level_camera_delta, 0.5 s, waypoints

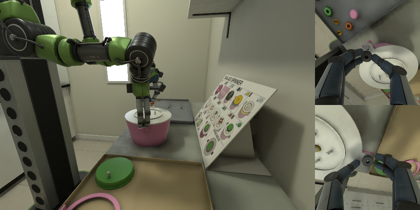R -56 201 473, 1 100 -6, 24 -6 -97, 34, tips 0 -26 145, 12 25 146, -12 25 146. L -37 179 695, -4 100 4, 68 6 -73, 17, tips 0 17 145, 12 -17 146, -12 -17 146. Base. Camera 336, 0 29 96, 100 1 0

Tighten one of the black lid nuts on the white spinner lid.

R500500500500500500500t500500500i500500500m500501500 L508511506500500500485t500493498i500508497m500506498 B500500500
